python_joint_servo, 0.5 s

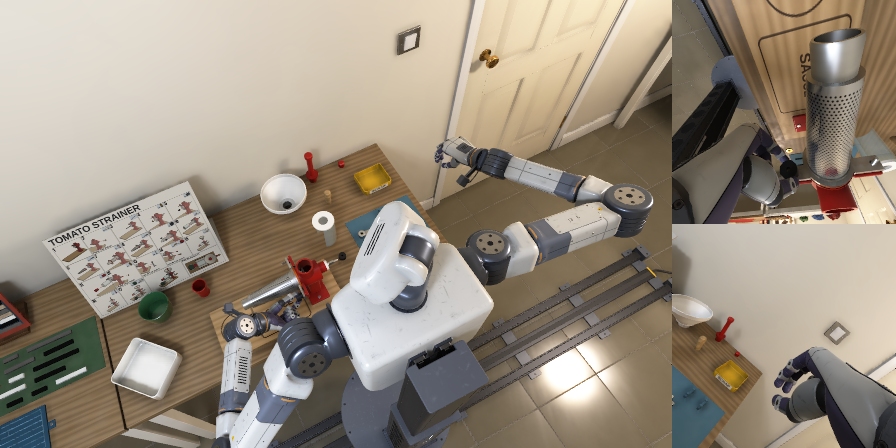R joints 80 101 -96 126 48 -21 40, 476 -397 1125, 37 8 -93, 91 19 38, 8, tips 15 35 125, 23 59 125, 6 59 125, -10 40 66, -22 39 60. L joints -30 48 3 124 86 -62 129, 330 193 970, 38 -92 -10, 26 1 97, 11, tips 17 -26 124, 15 -61 125, 6 -44 64, -10 -41 57, -22 -40 52. Torso joints 839. Base. Camera -215 212 2270, 48 -16 -86, -43 -90 -7
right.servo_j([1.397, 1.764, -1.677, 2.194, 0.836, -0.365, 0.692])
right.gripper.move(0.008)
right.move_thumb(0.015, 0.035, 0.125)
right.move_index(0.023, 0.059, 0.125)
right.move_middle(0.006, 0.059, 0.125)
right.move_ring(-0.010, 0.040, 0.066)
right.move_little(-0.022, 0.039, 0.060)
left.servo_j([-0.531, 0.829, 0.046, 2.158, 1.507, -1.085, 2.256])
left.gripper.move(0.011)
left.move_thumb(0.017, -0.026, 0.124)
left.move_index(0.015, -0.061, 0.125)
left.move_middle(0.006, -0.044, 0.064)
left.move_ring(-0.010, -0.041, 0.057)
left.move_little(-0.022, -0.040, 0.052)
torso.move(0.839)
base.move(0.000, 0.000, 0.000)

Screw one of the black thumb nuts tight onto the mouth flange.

right.servo_j([1.397, 1.762, -1.677, 2.192, 0.835, -0.365, 0.692])
right.gripper.move(0.009)
right.move_thumb(0.016, 0.035, 0.125)
right.move_index(0.024, 0.059, 0.125)
right.move_little(-0.021, 0.039, 0.060)
left.servo_j([-0.657, 0.695, 0.110, 2.153, 1.498, -0.895, 1.855])
left.gripper.move(0.000)
left.move_thumb(0.018, -0.057, 0.113)
left.move_index(0.021, -0.031, 0.111)
left.move_middle(0.006, -0.045, 0.063)
left.move_ring(-0.011, -0.044, 0.055)
left.move_little(-0.022, -0.042, 0.051)
